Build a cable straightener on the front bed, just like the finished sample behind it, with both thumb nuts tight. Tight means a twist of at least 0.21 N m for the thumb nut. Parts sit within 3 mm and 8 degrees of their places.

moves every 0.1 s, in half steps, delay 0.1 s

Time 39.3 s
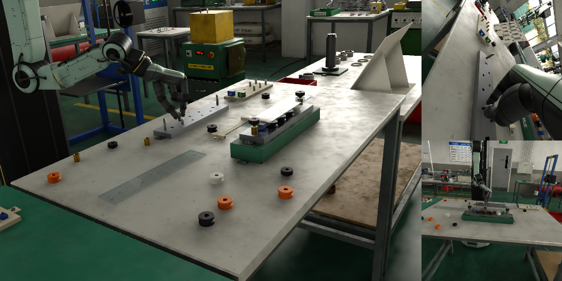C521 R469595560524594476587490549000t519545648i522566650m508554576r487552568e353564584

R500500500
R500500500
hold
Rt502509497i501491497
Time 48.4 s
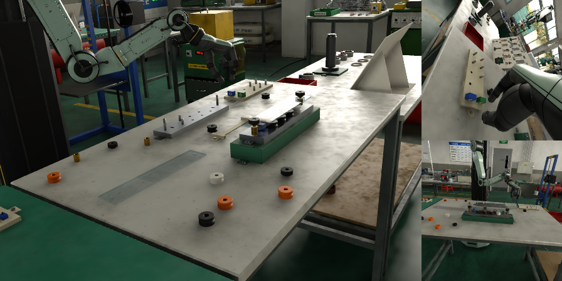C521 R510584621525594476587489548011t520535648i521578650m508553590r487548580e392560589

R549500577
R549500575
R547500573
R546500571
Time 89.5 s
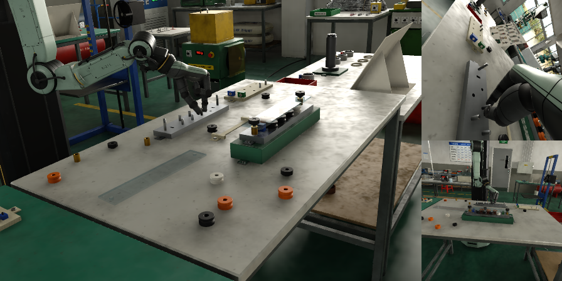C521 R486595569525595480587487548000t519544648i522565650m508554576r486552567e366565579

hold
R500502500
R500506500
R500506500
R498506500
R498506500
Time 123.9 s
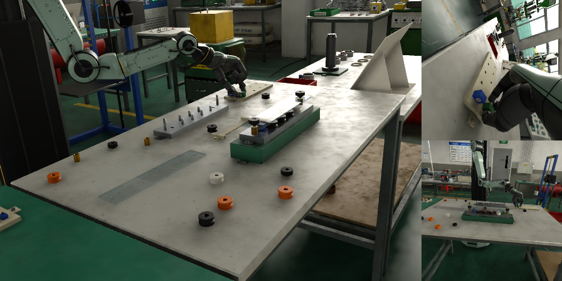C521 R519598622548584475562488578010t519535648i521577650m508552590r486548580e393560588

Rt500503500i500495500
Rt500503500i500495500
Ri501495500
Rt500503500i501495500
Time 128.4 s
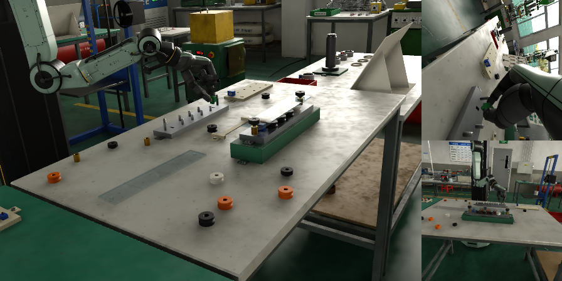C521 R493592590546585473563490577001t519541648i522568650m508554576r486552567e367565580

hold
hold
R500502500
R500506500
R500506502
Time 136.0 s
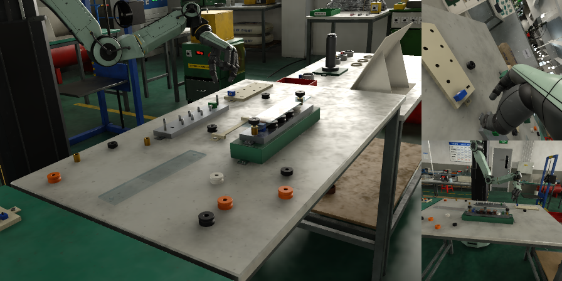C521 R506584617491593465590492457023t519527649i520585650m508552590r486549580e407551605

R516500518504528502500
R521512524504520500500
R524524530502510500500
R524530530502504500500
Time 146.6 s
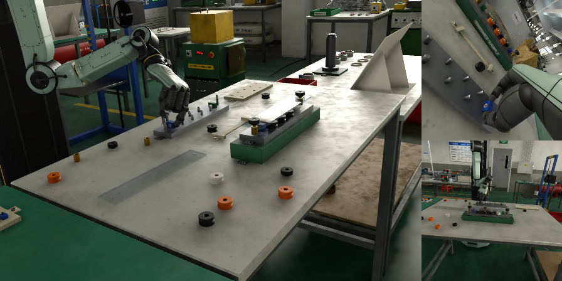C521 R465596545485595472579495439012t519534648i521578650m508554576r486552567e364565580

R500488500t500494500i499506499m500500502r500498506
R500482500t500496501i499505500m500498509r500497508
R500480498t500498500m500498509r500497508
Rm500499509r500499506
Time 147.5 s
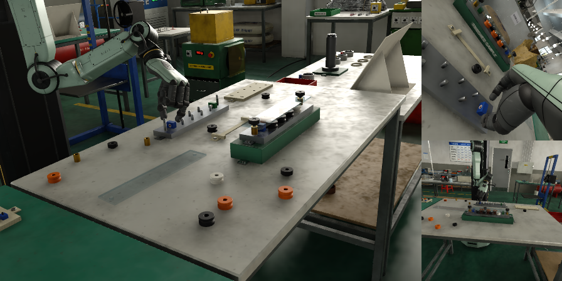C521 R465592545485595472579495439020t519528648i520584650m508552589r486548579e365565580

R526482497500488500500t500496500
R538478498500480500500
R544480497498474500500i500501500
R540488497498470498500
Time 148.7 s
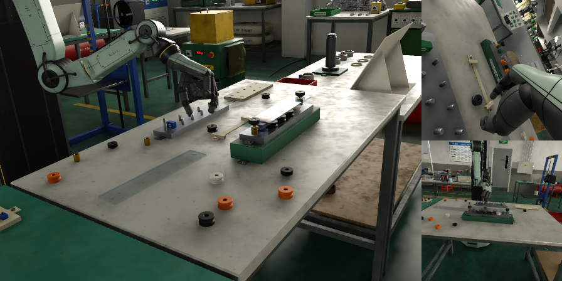C521 R488588544503594467599494492027t519524648i519588650m508552589r486548580e376564577

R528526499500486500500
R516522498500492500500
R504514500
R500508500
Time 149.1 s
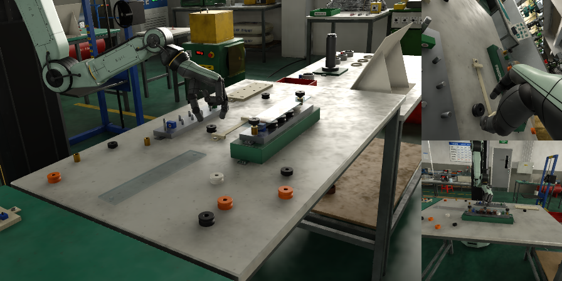C521 R494594544507594467600494503027t519524648i519588650m508552589r486548580e379563576

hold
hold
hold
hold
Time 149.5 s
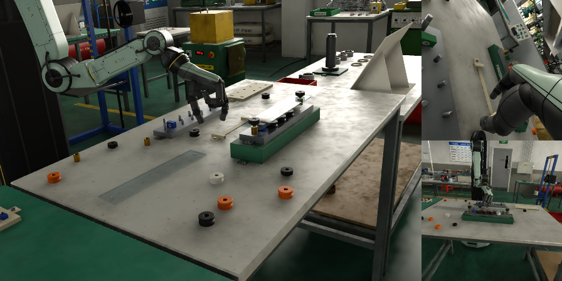C521 R495595544507594467600493503027t519524648i519588650m508552589r486548580e379563576

R492498497500492500500
R483498492500484500500
R477498489500480500500
R472498485500474500500
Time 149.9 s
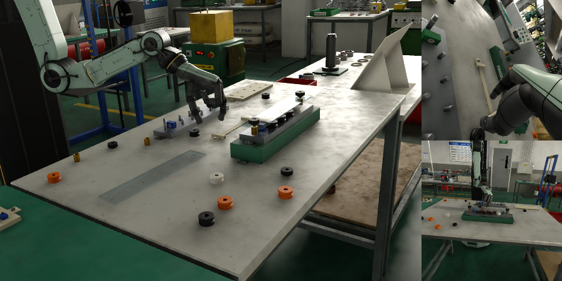C521 R493594543509594467599493509027t519524648i519588650m508552589r486548580e377564576

R470498483500472500500
R470498483502472500500
R472498483502472500500
R472498483500472500500
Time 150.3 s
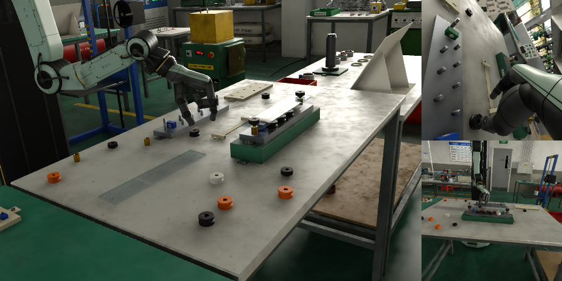C521 R487594540516594470595493530027t519524648i519588650m508552589r486548580e373564575

R476500487500476502500
R483502490500482502500
R493504493500490500500
R498508498
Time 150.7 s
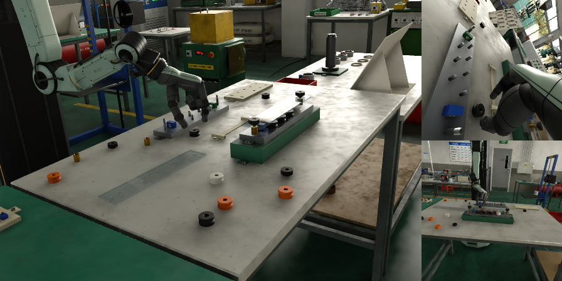C521 R482594537522594474588493547027t519524648i519588650m508552589r486548580e372564574

R500506500500500502500
hold
hold
hold
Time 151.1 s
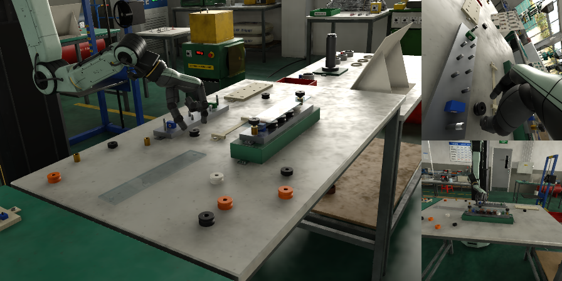C521 R481595537522594474587493548027t519524648i519588650m508552589r486548580e373564574

R498512502
R498522502
R498526500
R500524498
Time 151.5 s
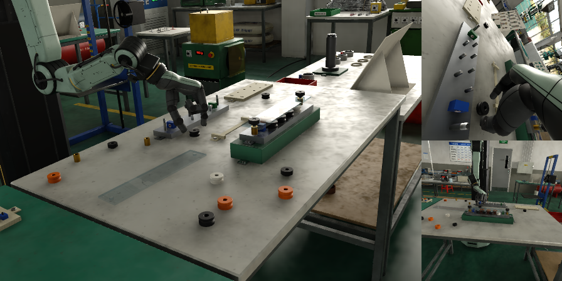C521 R481597537521594474587493548027t519524648i519588650m508552589r486548580e372564574

R500516500
hold
hold
Rt501501501i500497500
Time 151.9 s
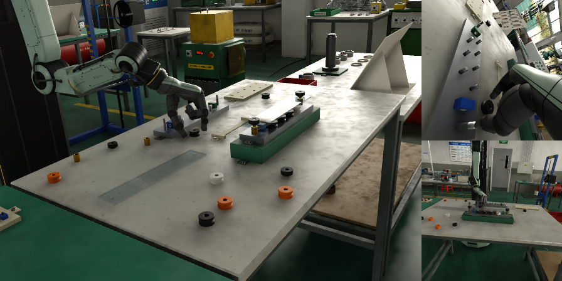C521 R481601537521594474587493548027t518524648i519588650m508552589r486548580e371564575

Rt501505501i500494500
Rt501505500
Rt501506500i501494500
Rt501507500i501494500
Ri501494500
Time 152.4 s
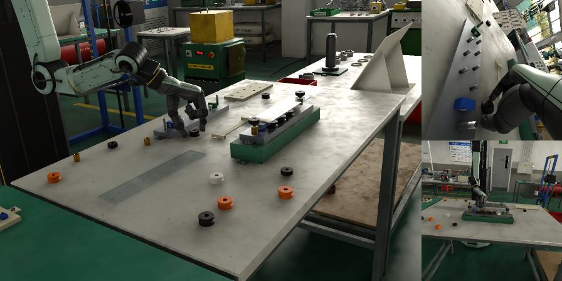C521 R481600537521594474587494548021t518527649i520583650m508552589r486548580e371564575

Rt501506500i500494500
Rt501507500i500494500
Rt501506498i500495498
Rt502514496i502488496m500500497r500500497
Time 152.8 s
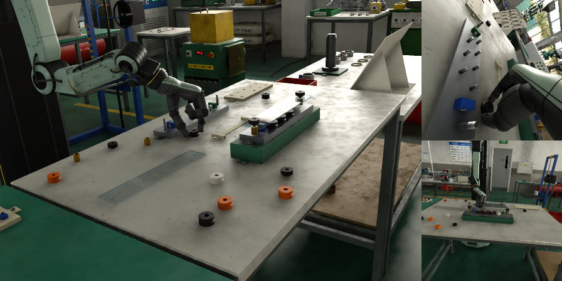C521 R481600537521594474587494548014t518531650i520577651m508552589r486548580e371564575

Rt503521493i503481493m500500496r500500496
Rt503519495i503484495
Rt503512497i502490497m500500496r500500497
Rt502509498i501492498m500500496r500500497
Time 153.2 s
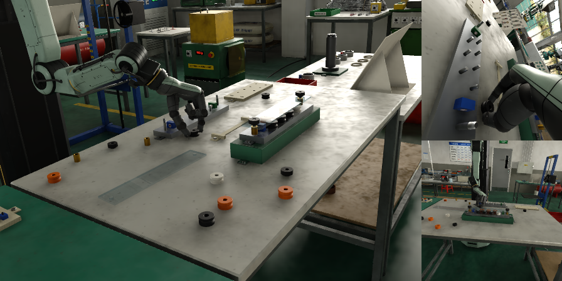C521 R481601537521594474587493548011t518533648i521576650m508552586r486548576e371564575

Rm500500496r500500497
Rm500500496r500501497
Rm500500496r500501497
R500498500
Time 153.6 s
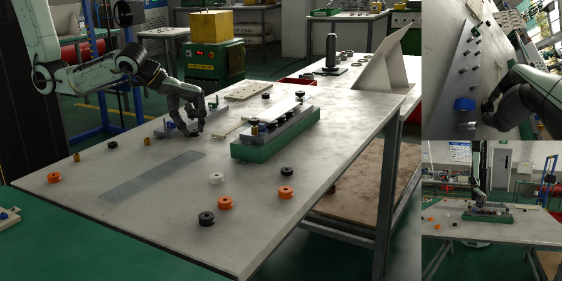C521 R481601537522594474587493548012t518533648i521577650m508552581r486549573e371564575

R500490500m500501497r500501497
R498480500
R500474498
R500474498m500501499r500501498
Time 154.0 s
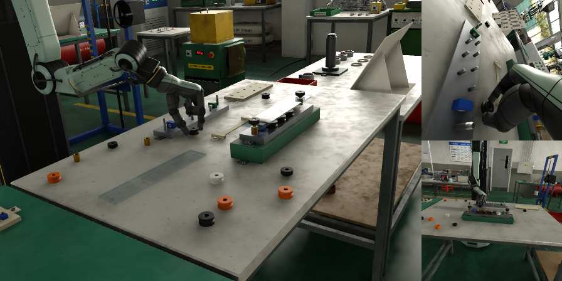C521 R481598537522594474587493548013t518533649i521577650m508553577r486550569e371564575

R500474500
R500476500
R500486500
hold
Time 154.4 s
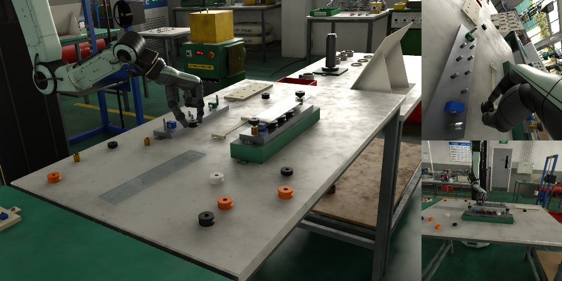C521 R481593537522594474587493548013t518533649i521577650m508554576r486551567e373564574

hold
R499496506500508500500
R495488511500516500500
R492482515500522500500
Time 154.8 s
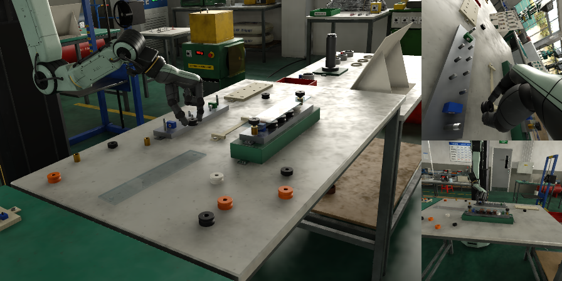C521 R481592537521594474589493546013t518533649i521577650m508554576r486551567e372564574

R492480517500528500500t503512498i502489497r500501500
R492484519500532500500t502511498
R494486517500532500500t502513497i502488497
R495490513498532500500t502515496i502486496
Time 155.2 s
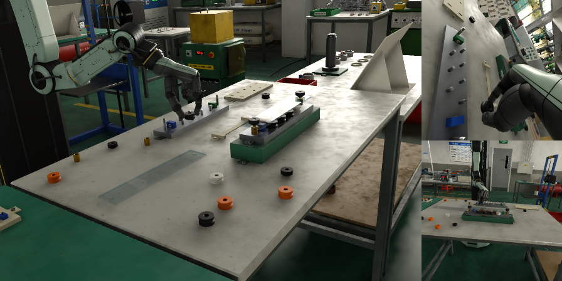C521 R479588541515594470596493527013t519533649i521576650m508554576r486552567e368565577

R497496510498532500500t502517495i502484495
R499500510500530500500t502519495i502482494
R497500508500530500500t503520494i503480493
R497500506500532500500
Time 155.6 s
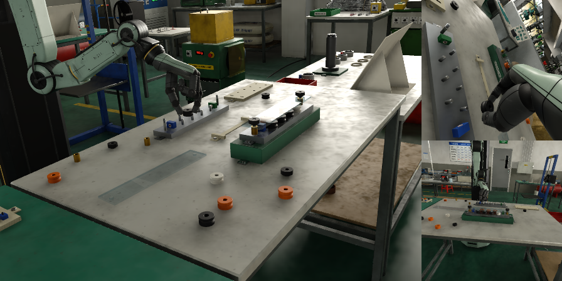C521 R478587543507594467600494502012t518534649i521576650m508554576r486552567e366565579

R497498508500532500500
R497500508500530502500
R497500508500530502500
R497500508500530500500
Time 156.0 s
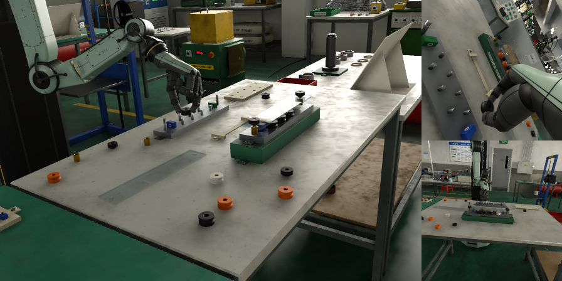C521 R477587544498594467597494478012t518534649i521576650m508554576r486552567e368565579

R495500511498532500500
R494500515498532502500
R492498517500530502500
R492500517500530502500
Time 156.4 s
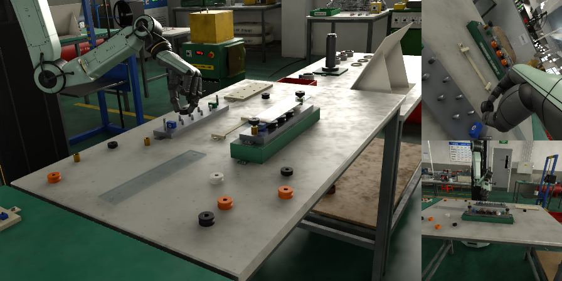C521 R475587547490594468589494455012t518534648i521576650m508554576r486552567e371564580

R492504515500526502500
R495510509500516500500
R498518502
R500518500500500502500t503517495i502484495
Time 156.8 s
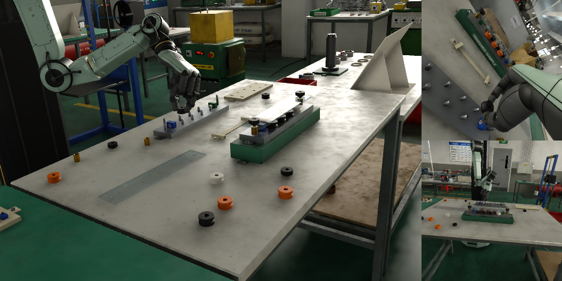C521 R473588550484594470579494439012t518534648i521576650m508554576r486552567e375564580

R500512498t502511497i501490497m500500499
R500506498t502509498i501492498
hold
R500500500
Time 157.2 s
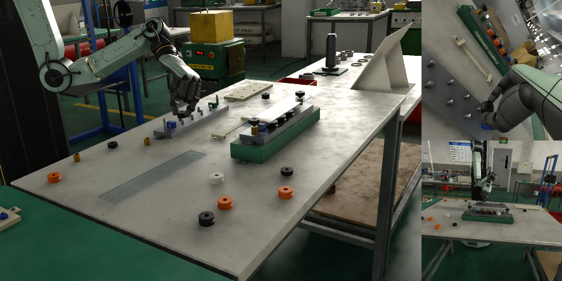C521 R473591550483594470579495439013t519533648i521576650m508554575r486552567e374564580

Ri501491498
hold
R500502500
R500504500
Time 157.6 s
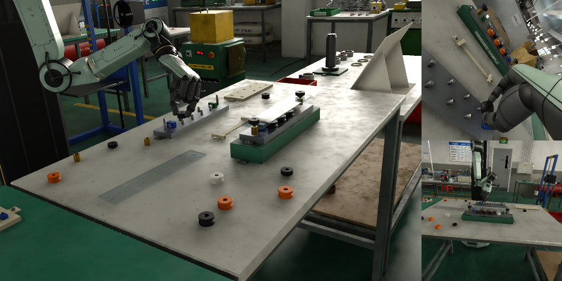C521 R473591550483594470579495439013t519533648i521576650m508554575r486552567e374564580

R500504500
R500504500
R500504500
R500504500
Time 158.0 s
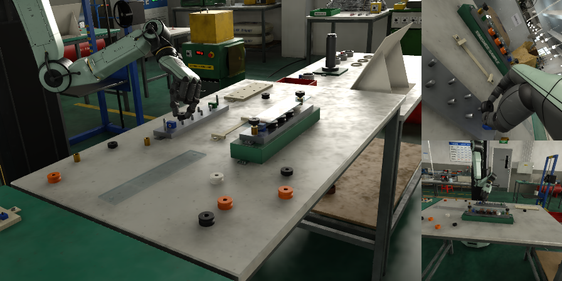C521 R473592550483594470579495439013t519533648i521576650m508554575r486552567e374564580

R500504500
hold
R500502500
hold
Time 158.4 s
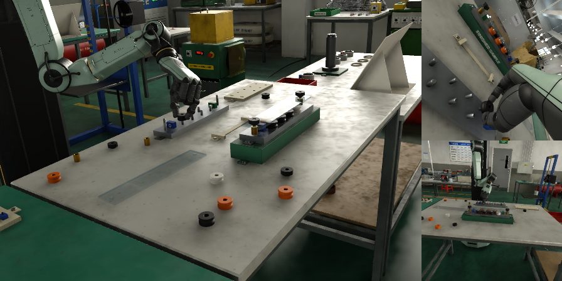C521 R473593550483594470579495439013t519533648i521576650m508554575r486552567e374564580

hold
hold
R498504500
R498510500
R498512502
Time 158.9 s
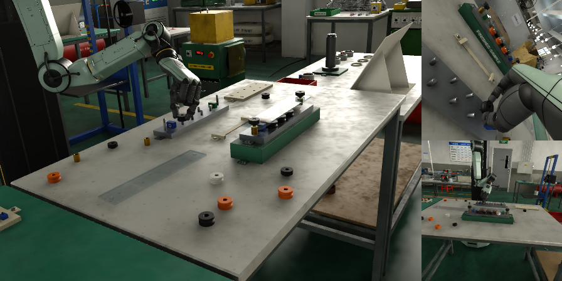C521 R473593550483594470579495439013t519533648i521576650m508554575r486552567e373564580

R500512502
R500512500
R500510500
R500506500t500509498
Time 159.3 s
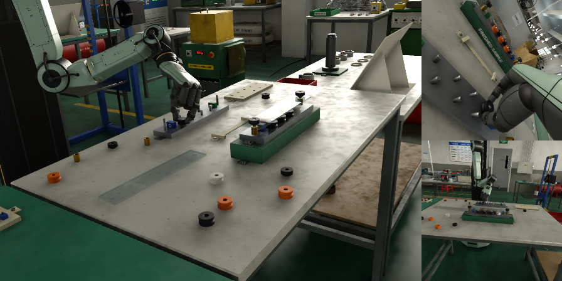C521 R473596550483594470579495439013t519533648i521577650m508554575r486552567e373564580

hold
hold
R498498500t501507499i501493498
R498496500t500502500i500497500
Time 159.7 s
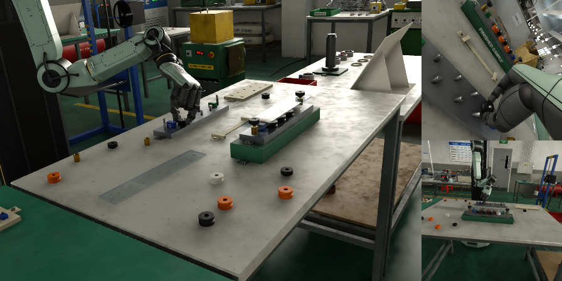C521 R473597550483594470579495439013t518533648i521577650m508554575r486552567e372564580

R500496500t501500500i500501500
Rt500499500
R500498500
R500498500t500499500i500501500
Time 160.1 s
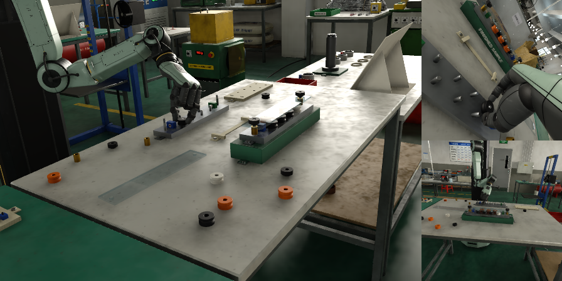C521 R473596550483594470579495439015t518532649i521578650m508554575r486552567e372564580

R500494500t500497500i499503500
R500488500t501494500i499508500m500498503r500498503
R500482500t501495500i499506500m500498508r500497507
R500482500t501498500m500499510r500497508
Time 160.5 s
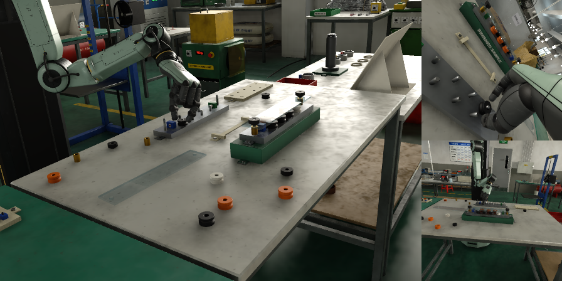C521 R473594550483594470579495439022t519527649i520584650m508553577r486551569e373564580

R500490500m500499508r500498508
Rm500500506r500500506
Rm500500503r500500504
Rm500501502
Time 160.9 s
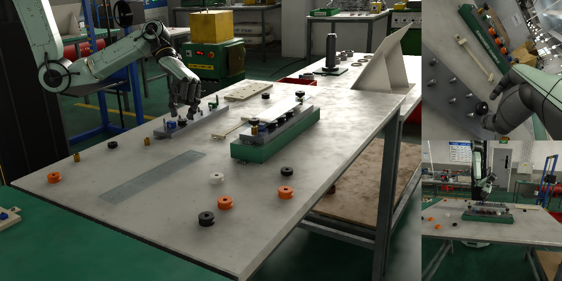C521 R473592550483594470579495439023t519527649i519586650m508552587r486548578e373564580

R502498502t500499500m500501502
R507486507t500497500i500503500
R516474516500498500500
R525464527500494500500
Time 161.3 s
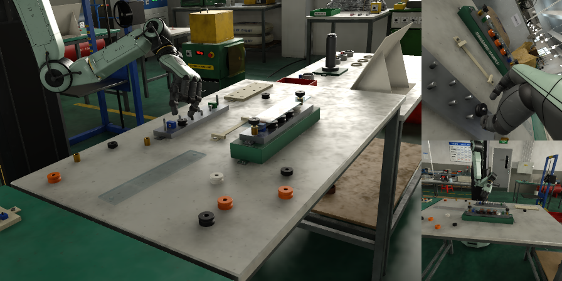C521 R474590551484594470579495439026t519525649i520587650m508553589r486548580e375564580

R537462538500494500500
R550474551500492500500
R561492559500486500500
R564502565502484500500
